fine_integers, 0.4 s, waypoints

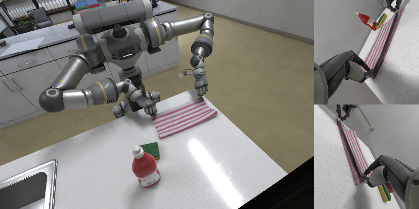R 505 -5 935, 43 0 -90, 74 57 36, 0, tips 14 33 103, 14 45 104, 5 38 53, -8 36 47, -18 35 43. L 515 264 936, 44 0 -90, -74 57 -36, 0, tips 14 -33 103, 14 -45 104, 5 -38 53, -8 -36 47, -18 -35 43. Camera 1022 -116 1502, -70 19 -68, 39 91 -15
50463,-545,93534,12598,24208,2916,0,1367,3326,10324,1416,4466,10423,532,3781,5286,-842,3581,4688,-1816,3485,4255,51453,26366,93557,-12586,24151,-2923,0,1426,-3350,10334,1437,-4494,10434,531,-3825,5288,-810,-3581,4719,-1792,-3476,4265

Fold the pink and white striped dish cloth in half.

50144,-554,93234,12620,24200,2900,0,1410,3999,10093,1545,3682,10100,531,3779,5270,-887,3526,4740,-1772,3446,4290,51108,26326,93219,-12613,24156,-2911,58,1391,-4193,9980,1563,-3642,10093,529,-3740,5339,-819,-3600,4716,-1739,-3400,4319
